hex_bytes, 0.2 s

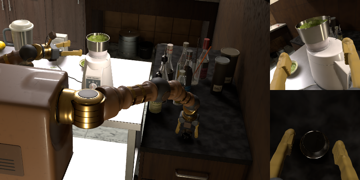R 316 1069 1376, 7 97 24, 96 0 -28, 76. L -233 722 1500, 82 11 57, 57 -1 -82, 100. Camera 1857, 3 52 85, 100 -6 0

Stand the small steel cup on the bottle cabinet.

8017F87368008008003DF800800800800800800000
